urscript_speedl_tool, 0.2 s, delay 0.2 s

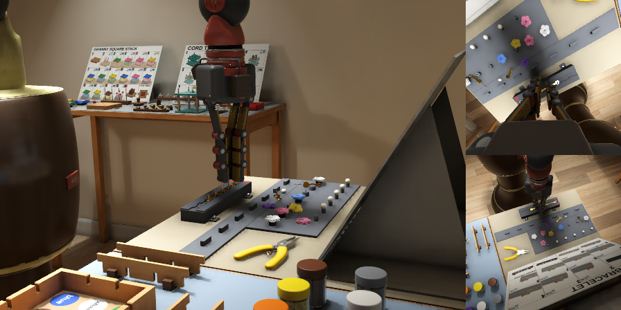R -13 218 910, 0 100 -1, -79 -1 -62, 10. Camera 287, 0 21 98, 100 2 0

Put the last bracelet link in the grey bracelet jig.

speedl(in_tool([0.021, -0.054, -0.001, 0.01, 0.00, -1.34]), a=5)
rq_move(236)
